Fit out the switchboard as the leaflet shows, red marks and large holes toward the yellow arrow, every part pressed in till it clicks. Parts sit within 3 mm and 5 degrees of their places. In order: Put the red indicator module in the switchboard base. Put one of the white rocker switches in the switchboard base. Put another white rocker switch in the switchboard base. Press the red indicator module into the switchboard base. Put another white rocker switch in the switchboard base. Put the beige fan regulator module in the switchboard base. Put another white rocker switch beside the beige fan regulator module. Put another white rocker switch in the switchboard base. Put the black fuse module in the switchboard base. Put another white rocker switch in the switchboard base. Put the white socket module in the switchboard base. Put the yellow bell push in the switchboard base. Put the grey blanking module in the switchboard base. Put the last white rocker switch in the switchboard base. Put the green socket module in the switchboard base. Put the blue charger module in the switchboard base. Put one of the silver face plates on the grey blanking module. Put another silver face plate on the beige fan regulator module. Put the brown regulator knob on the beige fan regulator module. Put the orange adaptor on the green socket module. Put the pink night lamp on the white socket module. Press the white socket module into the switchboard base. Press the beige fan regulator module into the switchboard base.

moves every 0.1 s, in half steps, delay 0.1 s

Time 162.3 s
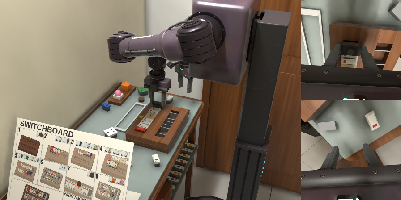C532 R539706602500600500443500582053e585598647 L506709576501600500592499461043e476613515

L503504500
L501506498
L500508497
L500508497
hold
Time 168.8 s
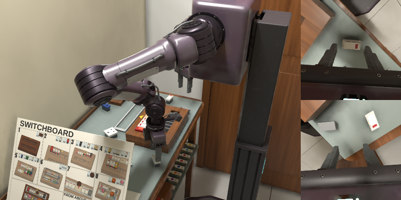C532 R539706602500600500443500582053e585598647 L503716497500600500524500403060e463609444

L502514497
L502516497e509518491
L501516498
L502516497
L501516498
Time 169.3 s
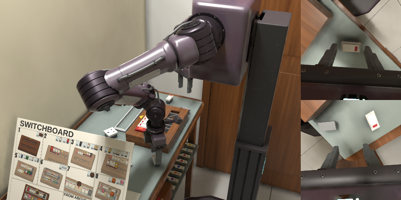C532 R539706602500600500443500582053e585598647 L503720496500600500525500403060e465613442

hold
hold
hold
L501500498499500502460
L501500498499500502460
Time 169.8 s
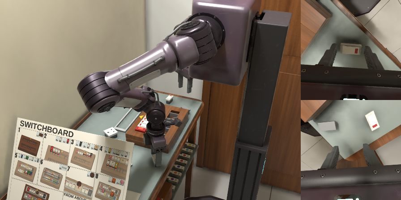C532 R539706602500600500443500582053e585598647 L503722496500600500524500403060e465613443

L501500498500500500460
L501500498500500500460
L501500498500498500490
L501500498500498500490
L501500498500500500490
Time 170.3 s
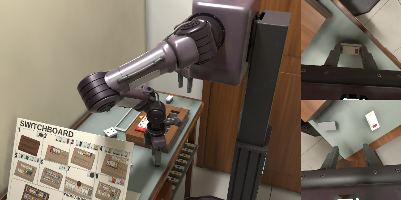C532 R539706602500600500443500582053e585598647 L503722496500600499525499403043e465614443

hold
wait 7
L500482497502516501500
L498464496502530501500
L500466500500534500500
L503476507498536499500
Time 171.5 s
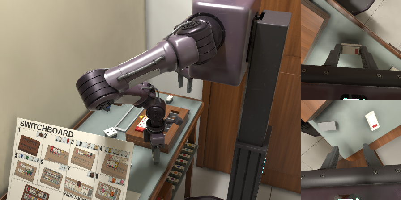C532 R539706602500600500443500582053e585598647 L503716496500600500507500400043e464610442

L500482510500536500500
L502484511500536500500
L503484510500534500500
L503484510500534500500
L503484510500536500500
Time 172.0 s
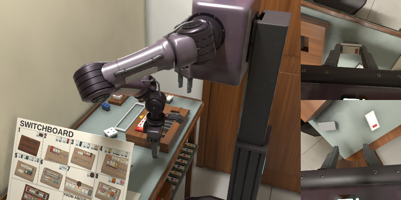C532 R539706602500600500443500582053e585598647 L503712499500600500474499404043e462608447

L503482510500536500500
L503482510500536500500
L503482510500534500500
L503484512500534500500
L503486512500534500500
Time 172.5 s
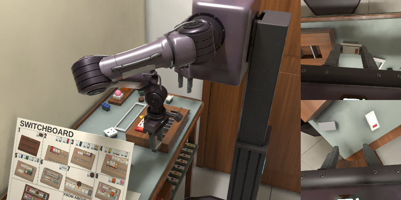C532 R539706602500600500443500582053e585598647 L504707503500600500443499418043e460605452

L504490515500536500500
L503496520500536500500e492490531
L503498520500534500500
L504498518500534500500
L504498518500536500500
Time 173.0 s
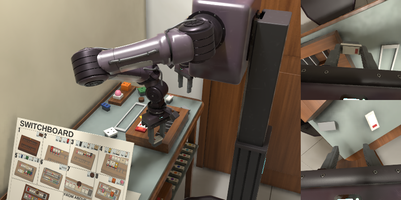C532 R539706602500600500443500582053e585597647 L504706508500600499419499441043e458603461

L503498520500536500500
L503498520500534500500
L506498519501534498500
L506498519501536498500
L504496518502536501500
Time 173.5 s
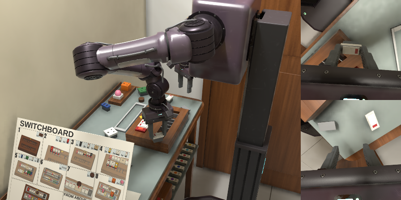C532 R539706602500600500443500582053e585597647 L505706514500600500404500472043e457602468

L504496518502534501500
L505496521500534500500e497488535
L503496520500534500500
L504496518500536500500
L504496518500536500500
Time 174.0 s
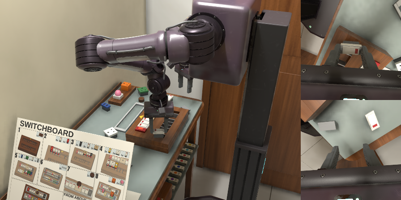C532 R539706602500600500443500582053e585598647 L506705520500600500400500505043e457600477

L506498516500534500500
L504500518500534500500
L506504519500534500500
L507508515501528498500
L503510510501518498500
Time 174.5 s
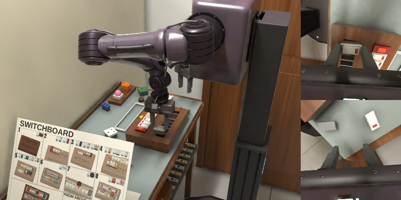C532 R539706602500600500443500582053e585598647 L507706525500600500407500536043e458599484

L502506504500510500500
hold
hold
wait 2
L501502496502498501500
L501506496
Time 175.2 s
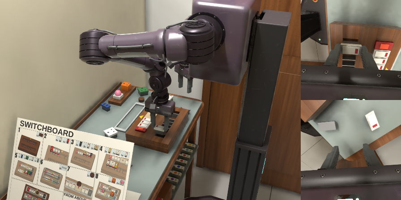C532 R539706602500600500443500582053e585598647 L507707526500600500408500540043e458600485

L502510497503500500500
L502512497
hold
hold
hold
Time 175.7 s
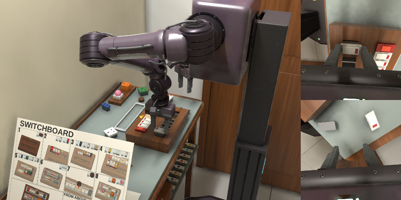C532 R539706602500600500443500582053e585598647 L508709525500600501408500540043e458601484

L501502496
L501504496
L501504496
L502506497
L502508497
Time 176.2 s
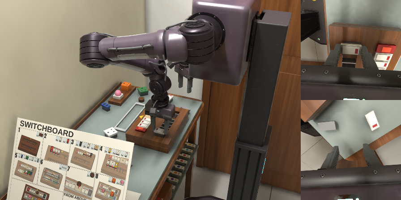C532 R539706602500600500443500582053e585598647 L508710525500600501408500540043e458602484

L501506496
hold
L501502496
L501502496497500500500
hold
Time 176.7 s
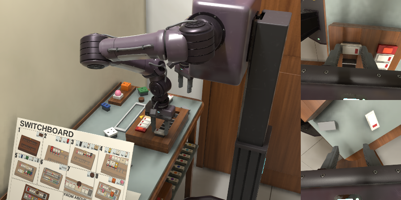C532 R539706602500600500443500582053e585598647 L508711525500600501408500540043e459602484

hold
L501506496
L501510496
L500512497
L500512497
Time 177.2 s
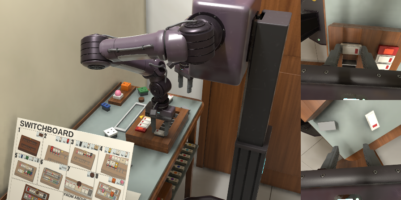C532 R539706602500600500443500582053e585598647 L508712525500600500408500540043e459603485

L500512497500498500500
L500512497
L500514497
L501512496
L501512496
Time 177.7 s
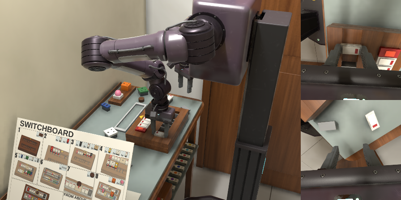C532 R539706602500600500443500582053e585598647 L508714525500600501408500539043e459605485

L501516496
L501518496
L501522496
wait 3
L501518496
L501512496
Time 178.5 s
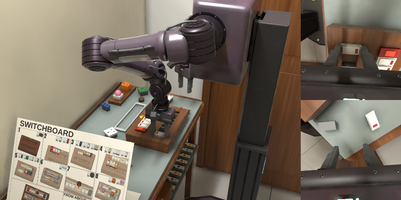C532 R539706602500600500443500582053e585598647 L508714525500600501408500539043e459605485

L501508496
L501504496
L501502496
L501500496
L501498496
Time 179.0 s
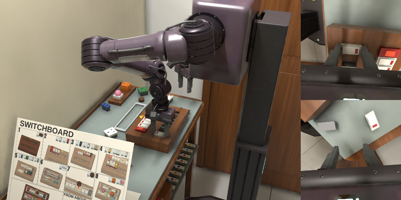C532 R539706602500600500443500582053e585598647 L508714525500600501408500539043e459605485

hold
L501496496
hold
hold
L501498496498500499514
L501500496498500499511
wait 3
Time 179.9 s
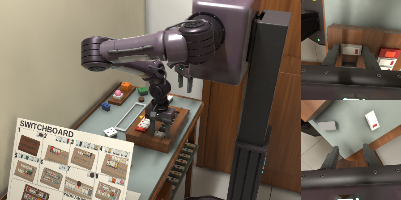C532 R539706602500600500443500582053e585598647 L508714525501600500408501539056e459605484

L500498500
L501488498
L498474499502498501500
L483470503502490501500
L467472508500482500500
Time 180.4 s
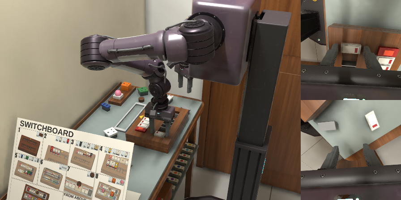C532 R539706602500600500443500582053e585598647 L507711525500600500407500537054e458602483

L452480512500474500500
L444488516500468500505
L441494514500466500500e497484483
L442500513500466500503
L445502512500468500500
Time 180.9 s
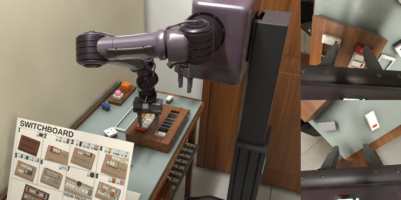C532 R539706602500600500443500582053e585598647 L492707529500600500401500511059e457597477

L445504512500468500500
L445504512499466502500
L445504512499466502500
L442504513502466501500
L443504511502466501500
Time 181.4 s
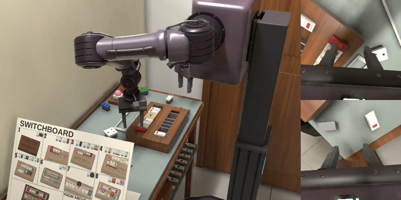C532 R539706602500600500443500582053e585598647 L477708533500600499402500479057e457598474

L445502512500468500500
L445504515500468500505
L441518517500466500500
L440532519502468501500
L453534511502476501500
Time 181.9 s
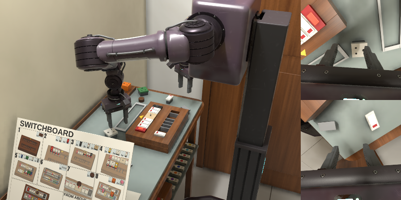C532 R539706602500600500443500582053e585598647 L461712538501600500414500449058e457602477

L469528505500486500497
L486514500500494500500
L497504498
L502500497500500503507
hold
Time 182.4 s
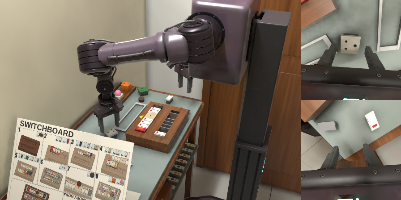C532 R539706602500600500443500582053e585598647 L455717540500600500419500441060e458605478

hold
L500498497
hold
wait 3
L504508498
L504518498
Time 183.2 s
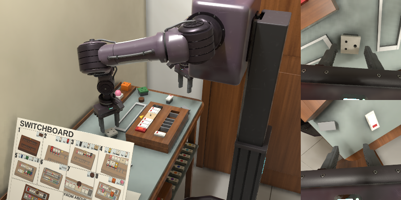C532 R539706602500600500443500582053e585598647 L455717539500600500419500441059e458605478

L504522498
L503518500503498500500
L501510498
L501504496500500500500
hold
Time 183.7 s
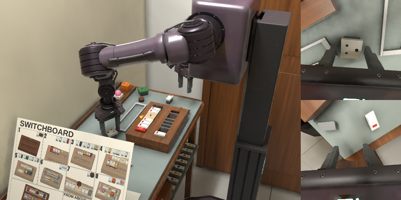C532 R539706602500600500443500582053e585598647 L455721540500600501420500441059e459608479

hold
L501498498500500500460
L501498498500500500460
L501498498500500500460
hold
L500498497502500501460
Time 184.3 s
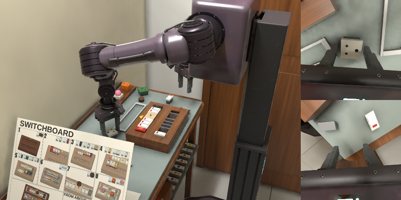C532 R539706602500600500443500582053e585598647 L455722540500600500419500441044e459608480

L500498497502500501460
L502498497500500500490
L502498497500500500490
L501498498500500500490
hold
hold
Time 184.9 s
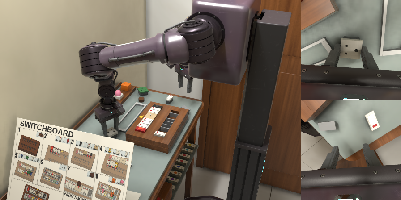C532 R539706602500600500443500582053e585598647 L455721540500600500419500441044e459608479

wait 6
L503476495
L506452495500504500500
L521444495500516500500
L537448492500530500500e493462493
L545450493500536500500
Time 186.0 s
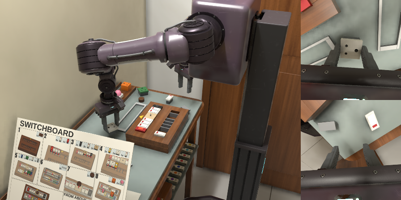C532 R539706602500600500443500582053e585598647 L458712539500600500415500448044e457601476

L547452492500536500500
L556470491500536500500
L567488489500536500500
L574498489500536500500
L576498490500536497500
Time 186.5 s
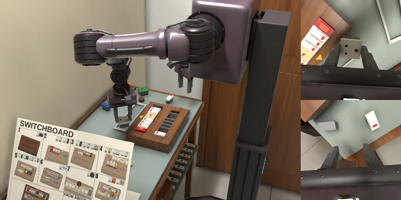C532 R539706602500600500443500582053e585597647 L474704537499600501402500480044e457596476

L576496490500536497500
L576496490500536500500
L576498490500536500500e506500536
L576500490500536500500
L577502489500536500500
